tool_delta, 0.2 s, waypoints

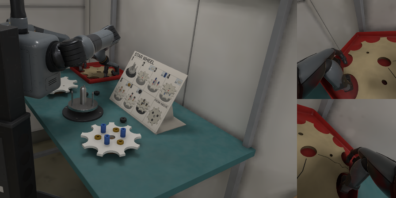R -180 672 1793, 12 99 2, 74 -10 67, 26, tips 18 16 108, 26 72 109, 6 44 75, -13 40 66. L -389 670 1887, 27 96 1, 1 1 -100, 21, tips 17 -20 108, 26 -72 109, 6 -44 75, -13 -40 67. Base. Camera 1539, 4 41 91, 100 -9 0

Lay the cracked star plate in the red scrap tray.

R499501484500500500499t500502500i500500500m500500500r500501499 L504500483t500500500i500499500m500500499r500500499 B500500500
